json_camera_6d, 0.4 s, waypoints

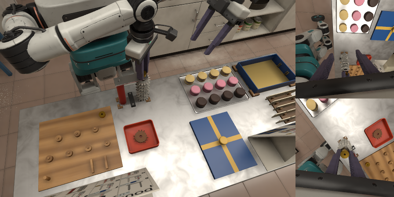R -19 -94 658, -2 52 86, -43 77 -47, 27. L 197 -200 660, -39 63 67, 48 76 -44, 72. Base. Camera 1573, 2 -51 -86
{"right": {"position": [-0.019, -0.094, 0.658], "rotation": [0.900, 0.382, -0.209, -0.435, 0.766, -0.473], "gripper": 0.027}, "left": {"position": [0.197, -0.200, 0.660], "rotation": [0.788, -0.146, 0.598, 0.475, 0.761, -0.441], "gripper": 0.072}, "base": [0.000, 0.000, 0.000]}

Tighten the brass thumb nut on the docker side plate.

{"right": {"position": [-0.019, -0.094, 0.658], "rotation": [0.788, 0.538, -0.299, -0.615, 0.672, -0.414], "gripper": 0.018}, "left": {"position": [0.197, -0.200, 0.660], "rotation": [0.786, -0.144, 0.602, 0.476, 0.762, -0.439], "gripper": 0.072}, "base": [0.000, 0.000, 0.000]}
